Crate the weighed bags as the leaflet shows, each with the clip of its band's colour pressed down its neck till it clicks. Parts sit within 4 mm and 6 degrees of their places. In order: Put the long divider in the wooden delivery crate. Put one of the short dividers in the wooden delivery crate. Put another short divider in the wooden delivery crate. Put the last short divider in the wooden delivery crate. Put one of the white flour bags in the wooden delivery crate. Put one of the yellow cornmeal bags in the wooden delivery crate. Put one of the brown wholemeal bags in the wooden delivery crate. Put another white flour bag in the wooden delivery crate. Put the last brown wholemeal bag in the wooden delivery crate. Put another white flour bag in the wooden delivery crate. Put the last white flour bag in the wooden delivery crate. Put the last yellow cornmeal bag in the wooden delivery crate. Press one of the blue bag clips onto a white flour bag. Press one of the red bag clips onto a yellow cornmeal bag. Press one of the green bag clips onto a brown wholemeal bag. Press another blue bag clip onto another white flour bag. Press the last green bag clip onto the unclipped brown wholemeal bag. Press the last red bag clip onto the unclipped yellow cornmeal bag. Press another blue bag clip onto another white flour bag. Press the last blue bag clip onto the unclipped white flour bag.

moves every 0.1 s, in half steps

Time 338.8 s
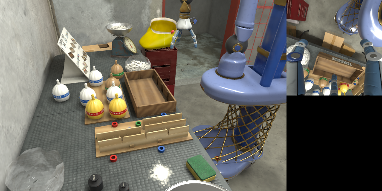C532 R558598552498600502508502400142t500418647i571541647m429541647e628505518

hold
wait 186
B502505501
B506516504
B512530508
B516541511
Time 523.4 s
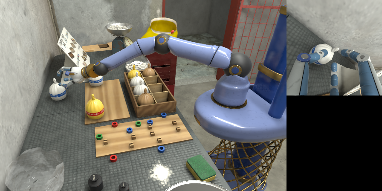C532 R390630493409537519500455589040t500472647i524514647m476514647e524577484

hold
hold
hold
hold
hold
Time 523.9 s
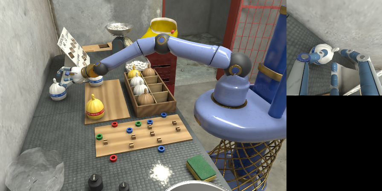C532 R390630493409537519500455589040t500472647i524514647m476514647e524577484

hold
hold
hold
hold
hold
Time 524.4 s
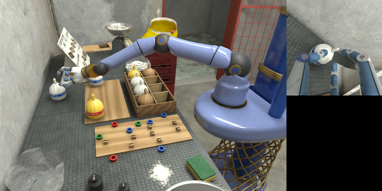C532 R390630493409537519500455589040t500472647i524514647m476514647e524577484

hold
hold
hold
hold
hold
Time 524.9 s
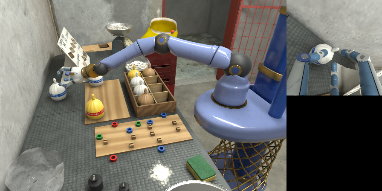C532 R390630493409537519500455589040t500472647i524514647m476514647e524577484

hold
hold
hold
hold
hold
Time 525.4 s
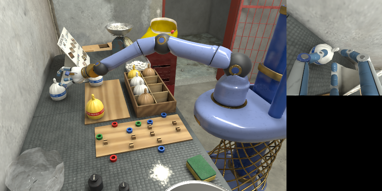C532 R390630493409537519500455589040t500472647i524514647m476514647e524577484

hold
hold
hold
hold
hold
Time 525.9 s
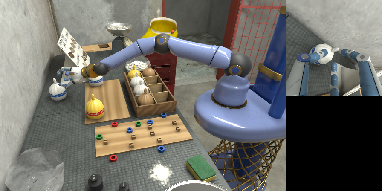C532 R390630493409537519500455589040t500472647i524514647m476514647e524577484

hold
hold
hold
hold
hold
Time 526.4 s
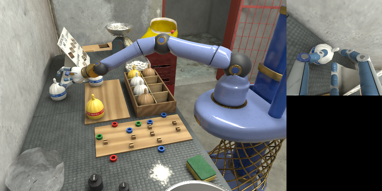C532 R390630493409537519500455589040t500472647i524514647m476514647e524577484

hold
hold
hold
hold
hold
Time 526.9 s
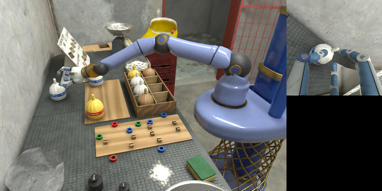C532 R390630493409537519500455589040t500472647i524514647m476514647e524577484

hold
hold
hold
hold
hold
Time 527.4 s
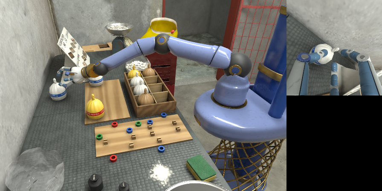C532 R390630493409537519500455589040t500472647i524514647m476514647e524577484

hold
hold
hold
hold
hold
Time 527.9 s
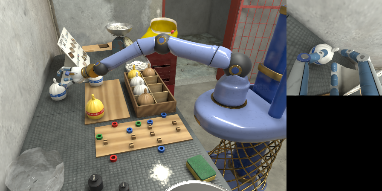C532 R390630493409537519500455589040t500472647i524514647m476514647e524577484

hold
hold
hold
hold
hold
